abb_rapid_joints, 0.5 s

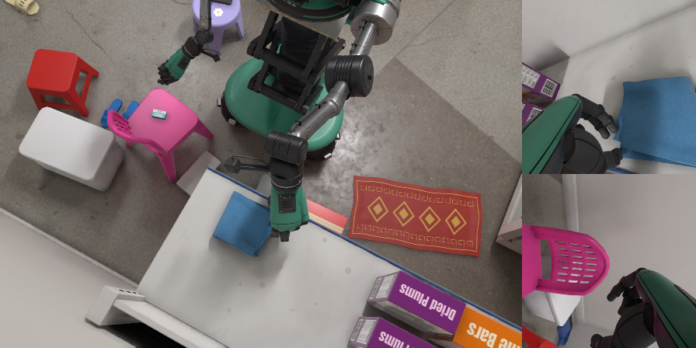R joints -28 36 -17 102 -60 -47 46, 309 -399 578, 20 -76 -61, 96 26 -1, 34, tips 15 13 125, 15 80 126, 7 43 74, -10 40 66, -21 39 60. L joints 107 8 -30 32 12 -98 35, 710 251 1161, -5 -3 -100, -84 -55 5, 20, tips 15 -29 125, 23 -64 125, 6 -64 126, -10 -40 66, -21 -39 60. Torso joints 212. Camera 909 293 2189, -25 -11 -96, -47 88 2
T_ROB_R: MoveAbsJ [-27.6,35.9,-16.6,101.9,-59.8,-47.2,45.5], vmax, fine, tool0;
T_ROB_R: g_MoveTo 33.8;
T_ROB_R: Set_thumb [15.1,13.1,124.5];
T_ROB_R: Set_index [15.1,80.3,125.7];
T_ROB_R: Set_middle [6.5,43.4,73.8];
T_ROB_R: Set_ring [-9.7,40.3,65.8];
T_ROB_R: Set_little [-21.0,38.6,59.8];
T_ROB_L: MoveAbsJ [107.4,7.5,-29.6,31.7,12.4,-98.3,34.6], vmax, fine, tool0;
T_ROB_L: g_MoveTo 20.0;
T_ROB_L: Set_thumb [15.0,-29.4,124.6];
T_ROB_L: Set_index [23.3,-64.3,125.2];
T_ROB_L: Set_middle [6.4,-64.5,125.6];
T_ROB_L: Set_ring [-9.9,-40.1,66.0];
T_ROB_L: Set_little [-21.5,-39.1,59.7];
Set_torso [211.6];

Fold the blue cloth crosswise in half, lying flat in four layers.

T_ROB_R: MoveAbsJ [-27.5,35.8,-16.6,101.8,-59.9,-47.1,45.6], vmax, fine, tool0;
T_ROB_R: g_MoveTo 33.9;
T_ROB_R: Set_index [15.2,81.1,125.7];
T_ROB_R: Set_middle [6.5,43.5,73.7];
T_ROB_R: Set_ring [-9.7,40.0,65.7];
T_ROB_R: Set_little [-20.7,38.6,60.0];
T_ROB_L: MoveAbsJ [103.9,10.3,-33.3,38.2,16.4,-99.6,37.1], vmax, fine, tool0;
T_ROB_L: g_MoveTo 20.1;
T_ROB_L: Set_thumb [15.5,-29.2,123.9];
T_ROB_L: Set_index [23.3,-64.5,125.2];
T_ROB_L: Set_middle [6.3,-64.5,125.8];
T_ROB_L: Set_ring [-9.2,-40.1,66.2];
T_ROB_L: Set_little [-21.3,-39.2,59.7];
